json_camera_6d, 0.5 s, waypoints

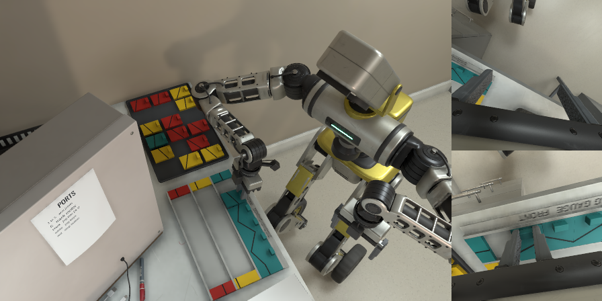R 53 136 1332, -14 65 75, 42 72 -55, 21. L 332 230 1060, -1 61 79, 69 58 -44, 110. Base. Camera 1176, 1 -61 -80
{"right": {"position": [0.053, 0.136, 1.332], "rotation": [0.899, -0.235, 0.368, 0.416, 0.722, -0.553], "gripper": 0.021}, "left": {"position": [0.332, 0.230, 1.060], "rotation": [0.724, -0.544, 0.424, 0.689, 0.579, -0.435], "gripper": 0.110}, "base": [0.000, 0.000, 0.000]}

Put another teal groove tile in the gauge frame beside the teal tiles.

{"right": {"position": [0.053, 0.141, 1.334], "rotation": [0.908, -0.316, 0.274, 0.417, 0.720, -0.555], "gripper": 0.000}, "left": {"position": [0.332, 0.230, 1.060], "rotation": [0.724, -0.544, 0.424, 0.689, 0.579, -0.435], "gripper": 0.110}, "base": [0.000, 0.000, 0.000]}
